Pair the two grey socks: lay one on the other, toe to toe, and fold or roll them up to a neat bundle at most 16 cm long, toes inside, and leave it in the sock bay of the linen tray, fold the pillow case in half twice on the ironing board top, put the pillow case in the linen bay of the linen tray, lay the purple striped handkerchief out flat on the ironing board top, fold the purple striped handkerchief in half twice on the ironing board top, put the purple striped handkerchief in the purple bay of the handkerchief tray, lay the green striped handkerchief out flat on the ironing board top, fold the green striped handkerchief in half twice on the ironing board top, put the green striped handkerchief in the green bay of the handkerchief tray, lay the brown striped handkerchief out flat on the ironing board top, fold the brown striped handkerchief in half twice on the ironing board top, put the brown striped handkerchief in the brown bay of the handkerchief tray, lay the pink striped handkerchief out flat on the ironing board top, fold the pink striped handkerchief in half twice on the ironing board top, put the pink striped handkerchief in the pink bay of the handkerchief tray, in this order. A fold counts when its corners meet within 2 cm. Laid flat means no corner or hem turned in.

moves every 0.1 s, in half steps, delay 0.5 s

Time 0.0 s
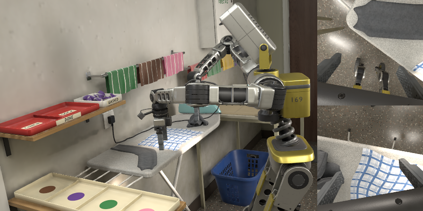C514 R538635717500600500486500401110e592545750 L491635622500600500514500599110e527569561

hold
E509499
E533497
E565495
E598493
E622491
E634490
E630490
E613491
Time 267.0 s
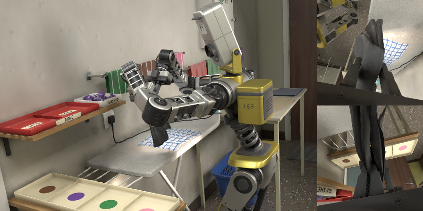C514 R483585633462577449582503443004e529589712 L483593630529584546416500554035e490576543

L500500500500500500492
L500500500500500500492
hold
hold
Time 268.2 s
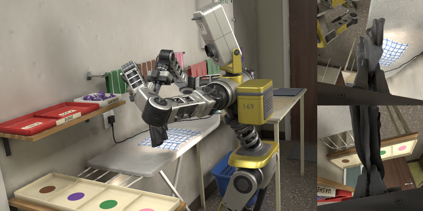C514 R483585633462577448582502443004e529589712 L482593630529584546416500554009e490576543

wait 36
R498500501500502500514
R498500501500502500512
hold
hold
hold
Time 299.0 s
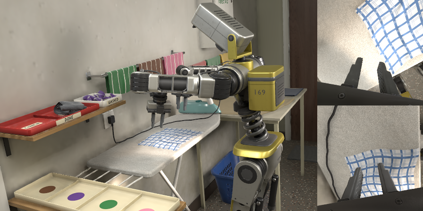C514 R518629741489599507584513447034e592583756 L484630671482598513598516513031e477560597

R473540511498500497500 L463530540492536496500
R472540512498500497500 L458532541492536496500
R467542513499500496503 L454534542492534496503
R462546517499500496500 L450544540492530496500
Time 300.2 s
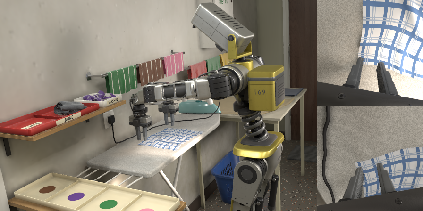C514 R499654750500600500585500447028e570592743 L461654695500600501584500446028e488581631

hold
R498500501 L502502499
R496504501 L502506496500498500500
R494506502500502500500 L502510496
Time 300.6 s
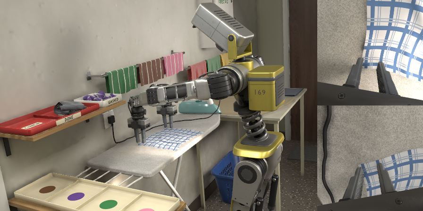C514 R498655750500600500585500447028e569592743 L460655695500600500584500446028e489582631

R494506502 L500510497
R497506500 L502510499
R500506500 L500510500
R501506502 L500508500
R498498501 L500500500
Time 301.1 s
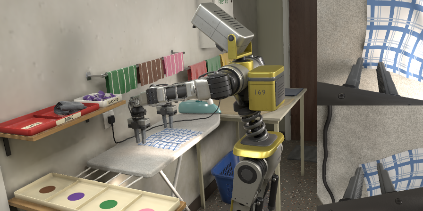C514 R497656750500600500584500446028e568592742 L461656695500600500585500447028e489582631

hold
hold
hold
hold
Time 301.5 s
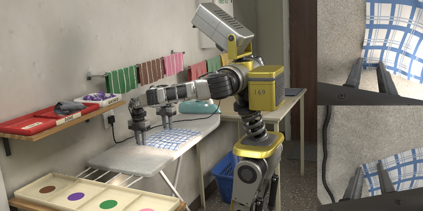C514 R497657751500600500584500446028e568593741 L461657694500600500585500447028e489583631

hold
hold
R500504500 L498504501
R500506500
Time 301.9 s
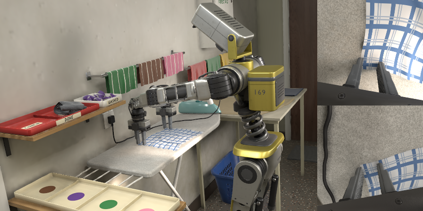C514 R497657751500600500584500446028e568592741 L461657694500600500585500447028e489583631

R500508500 L500504500
R500508500500500500493 L500506500499500498493
hold
L500506500500500500500
hold
R500508500500500500495 L500508500500500500495
hold
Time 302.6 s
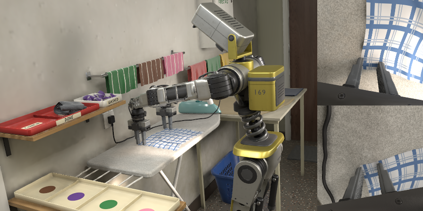C514 R497657751500600501584500446025e568593741 L461657694500600500585500447025e489583631

R500506500 L500506500
hold
R500508500499500498494 L500506500500500500494
hold
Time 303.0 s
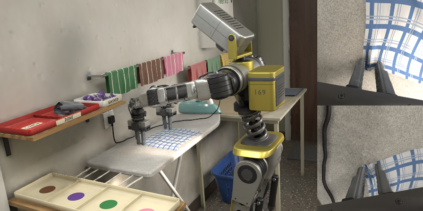C514 R497657751500600501584500446016e568593741 L461657694500600500585500447016e489583631

R501506502
L500508500
R501506502500500500497 L500508500499500498497
R500508500 L500506500
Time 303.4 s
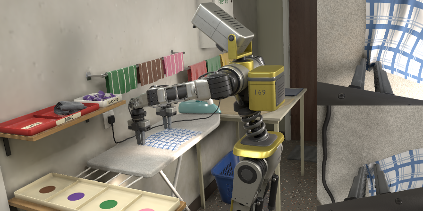C514 R497657750500600500584500446011e567593741 L461657694500600500585500447011e489583631

hold
hold
R500506500500500500495 L500508500500500500495
hold
R500508503
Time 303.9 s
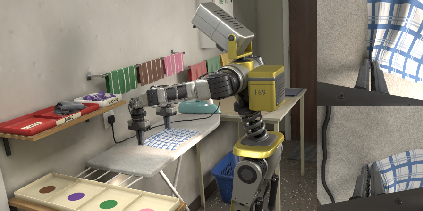C514 R497657750500600500584500446005e568593741 L461657694500600500585500447006e489583631

L500506500
hold
R500506500
L500508500
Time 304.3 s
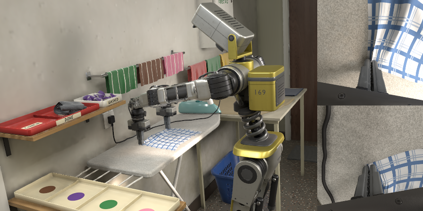C514 R497657750500600500584500446002e568593741 L461657695500600500585500447002e489583631

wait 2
R506494498 L506496495
R514482492500498503500 L514482489501500502500
R522466485502498506500 L522466485505500506500
R528456483505500509500 L526456482506500511500
R529458479506500511500 L531456478506500511500
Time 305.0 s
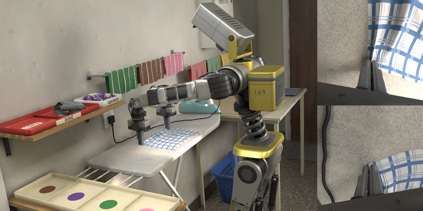C514 R497657750500600500584500446002e568593741 L461657695500600500585500447002e489583631

R530464474507500512500 L531462475507500512500
R532466472510500515500 L530470474510500515500
R536468471511500517500 L533474474511500517500e484468454
R537474473512500518500 L536478471511500517500
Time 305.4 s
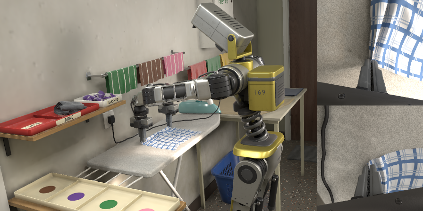C514 R501651748495600503584505447002e576592747 L465651692495600503584506447002e483578622

R537478473512500518500 L540480470512500518500
R539486472513500520500 L541484468513500520500
R542496472513500520500e554496510 L541490468513500520500
R542506472513500520500 L539502469512500521500
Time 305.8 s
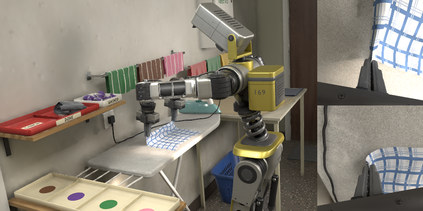C514 R509643742484598510583519447002e588590753 L472644686484598510583519448002e479570611

R539514472513500520500 L538514470512500521500
R536522474513500520500 L538524470511500520500
R535526477512500518500 L539528472511500520500
R536528474511500517500 L537532476511500517500
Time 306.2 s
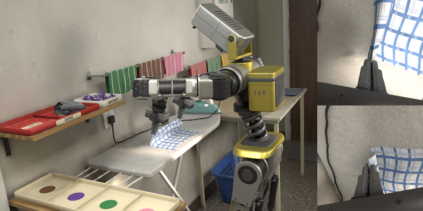C514 R517640735469593520578537450002e600590756 L481640679469593520579537451002e477567602

R534530475510500515500 L534532478510500515500
R529538479507500512500 L529536479508500514500
R523542484505500509500 L525540480506500511500e507536518
R516534488505500506500 L517534486502500506500
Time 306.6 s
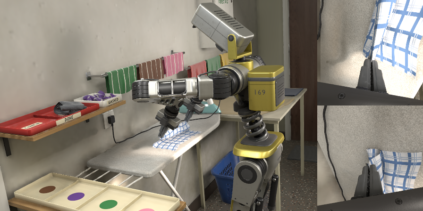C514 R526644729455585529572553455002e609593755 L490644672455585528572553454002e477571601

R512524493 L511522491502500503500
R506512495501500502500 L503510495
L500504497
hold
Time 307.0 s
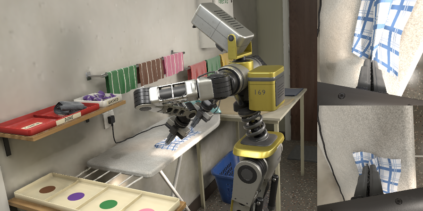C514 R532652725447578533566562458002e615598753 L497652668447578534566563458002e478579604

hold
hold
hold
hold
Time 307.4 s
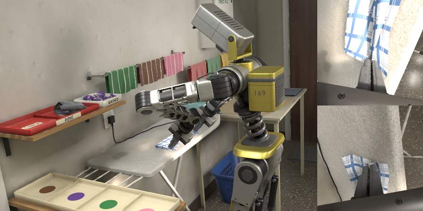C514 R534655723446577534565564459002e616600753 L498655667446577535565564459002e478582605

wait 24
R501502502 L503498495498498501500
R504502502501500502515 L506498488498498501514
R501500504503500500510 L502498493498500501510
R495496504500500500518 L499500498498500501512
R494498505 L491496505500500500500
R495498504499500498522 L494496502498500497522
R495496504 L492496503499500498500
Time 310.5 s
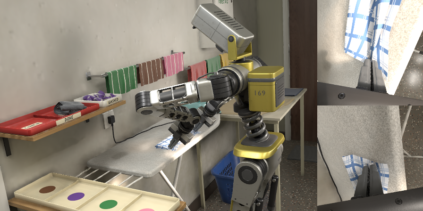C514 R534655723446577534565564459002e617600753 L498655666446577534565564459008e478582605

R498502501 L496504501
L494504502
hold
hold
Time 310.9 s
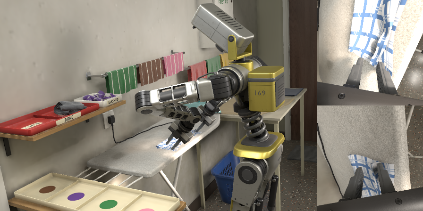C514 R532652725444575535563566460041e616599753 L497652666444575535564566460040e478580604

R500488500498500494503 L500488500499500498503
R500474500495500491493 L502474499495500494493
R496470501490500485500e485472510 L501472502492500486500
R495478504485500478491 L498478504488500479491
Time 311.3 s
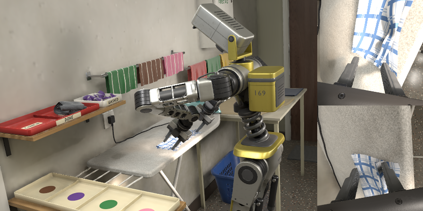C514 R532652725445576535564565459045e616599753 L496652667446577534565564459044e478580604

R490490510484500474500 L490490513484500474500
R486500514483500472495 L482498519483500472496
R478500520483500472500 L477502526483500472500
R472500522483500472496 L475504530483500472495
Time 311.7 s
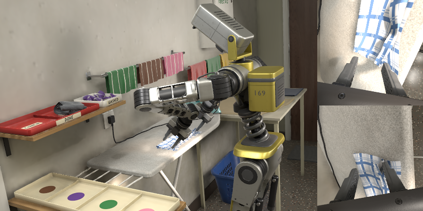C514 R532649725449580533567560457038e614596754 L496649666449580532567560457037e477575602

R469502522482500474500 L472506530483500472500
R469508522482500474497 L470506526483500472500
R468516521483500472500 L470516524483500472500
R472524520483500472500 L468526521484500474496
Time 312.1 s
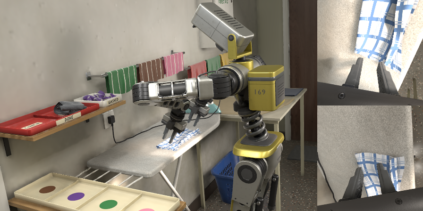C514 R529647728466592522577540451028e607592755 L494647670465591521577541451029e477570601

R477526516487500480500 L474526516488500479500
R483522511493500488500 L485520510492500486500
R492512506498500494500 L492510503
R500504503499500498503 L498504501499500498500
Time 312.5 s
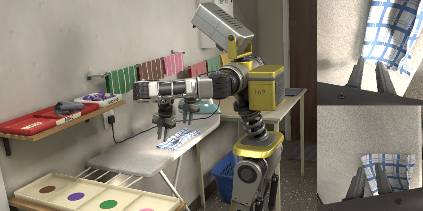C514 R522648733486599509583516447021e595592754 L487648676486599509583517448024e478571606

Le500494503
R500502500500500500496e500496503 L500500500
hold
hold
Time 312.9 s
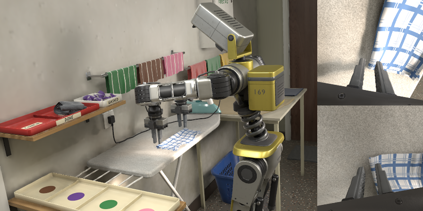C514 R518653736500600500585500447021e588593751 L482653679500600500585500447020e479575611

hold
R500500500
hold
hold
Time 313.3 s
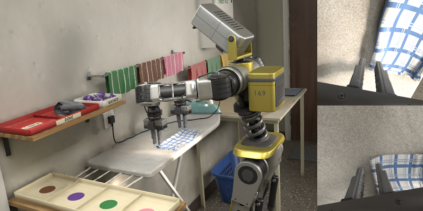C514 R518653736501600500585499447020e588593752 L482653679500600500585500447020e479574611

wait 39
R508492494500500500497 L506490495502500506500
R518486488501500502492 L514480489506500511503
R526480482 L526472482510500515500
R533478474500502500496 L535472477512502518495
R537482473 L537480476513502520500
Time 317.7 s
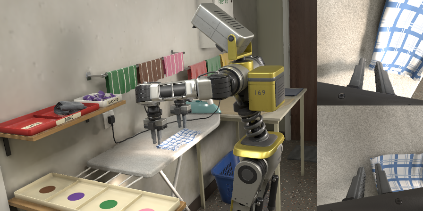C514 R518653736501600500585499447020e588593752 L482653679500600500585500447020e479574611

R538490474 L537488473513500523500
R540500473500500500500 L540496470513500523500
R542506472500500500494 L543502471513500523500
R540512473 L542508472515500522500
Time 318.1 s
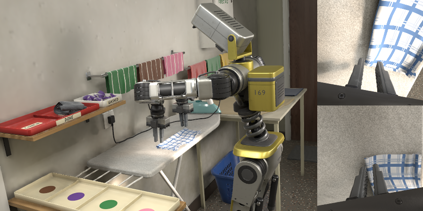C514 R522650733500600500585500447006e592592753 L487649676491599506584511447023e477570605

R535514477 L538514474513500520500
R528516480 L531514481510500515500
R518512488 L521512488506500511500
R508508494 L509508493
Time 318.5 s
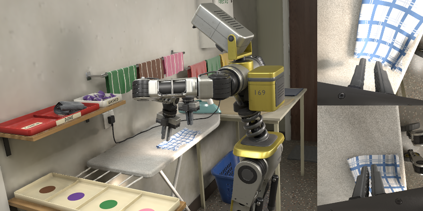C514 R531648727500600501584501446000e598592755 L495647670474595516580531449018e477568602

hold
L500500500500500500500
hold
R502500499 L500502500
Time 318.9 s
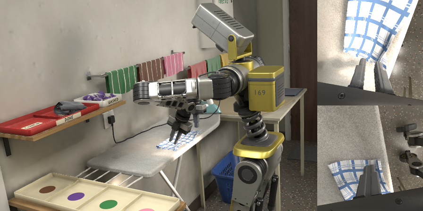C514 R538651722500600501584500446000e602593755 L503649665461589525575546452018e477573605

R503504498 L498514504
R503510495 L497526505500500497500
R500512497 L495524507
R499512498 L492518506
R502512499 L491510507
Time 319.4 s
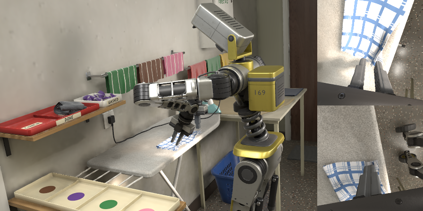C514 R539652721500600500584500446000e602593755 L504650664460588525574547452018e477573605

R506512498 L489502506500500500494
R504510499 L494500502
R502508499 L500502500501500502490
R502506499 L504504499
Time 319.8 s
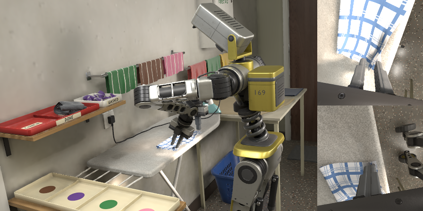C514 R539654721500600500584500446000e602594755 L503654666461588525575547453018e478576605

L506502498500500500495
L505502496
L505502496e501496504
hold
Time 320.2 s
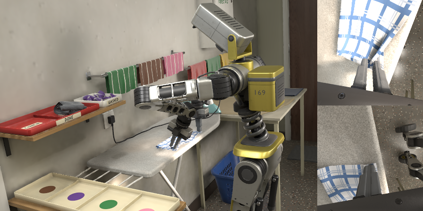C514 R540656720500600501584500446000e603595754 L501655666461588525575547453006e478577605

hold
hold
hold
R500502500
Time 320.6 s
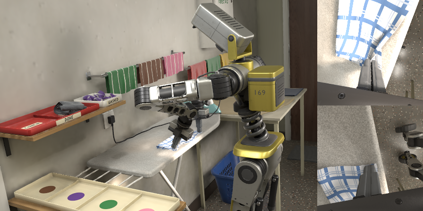C514 R540657720500600500584500446000e603595754 L502656666460588525575547453001e478577606

R500508500
R500514500
R500516500
R500518500
L498502501
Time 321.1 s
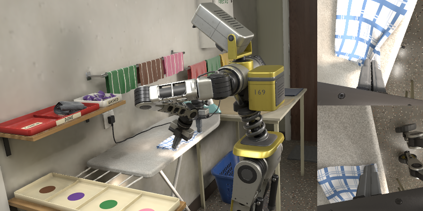C514 R540657720500600500584500446000e603595754 L503656666460588526574547453001e478577606

hold
hold
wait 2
R500516500
hold
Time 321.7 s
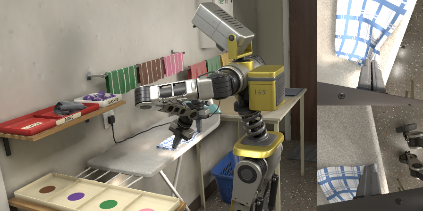C514 R540657720500600501584500446000e603595754 L503656666460588526574547453001e478577606

hold
R500518500
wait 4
R500518500499500498500 L500498500501500502500
L502496499505500506500
L502496493506500511500
L504496492507500512500
L505498493507500512500
L507500492507500512500
L504500492508500514500
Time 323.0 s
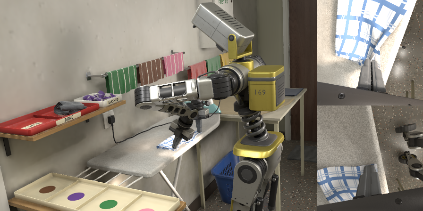C514 R540657720500600500584500446000e603595754 L503655665458587527573550454001e478577606

L501502492507500512500
L502504493505500509500
R500516500 L502502496503500508514
R500512500 L498498501502500503508
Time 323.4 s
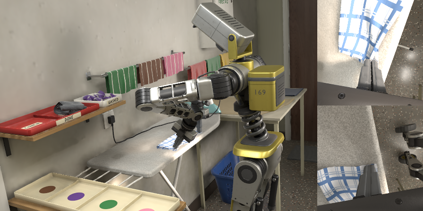C514 R540657720500600500584500446000e603595754 L504654663450581532568559457001e478580607

R500508500 L495496504501500502514
R500500500 L494494505
R500492500 L494492505
R500482500 L500488500
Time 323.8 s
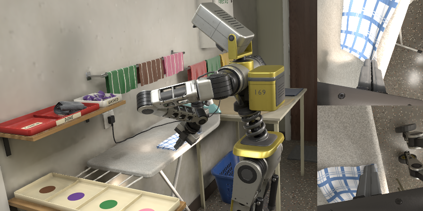C514 R540657720500600500584500446000e603595754 L505655662444575536563566459004e479583609

R498474501 L506482495
R498474501 L511478491e499486506
R500480500 L513476490
R500486500 L517472489
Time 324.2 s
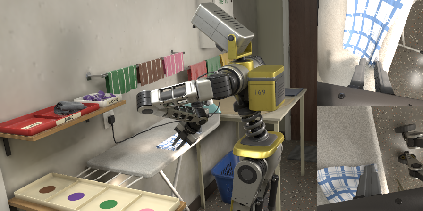C514 R540656720501600500584499446000e603595754 L504653662444574536563567460018e479582608

R500488500 L515468490
L509480495
hold
hold
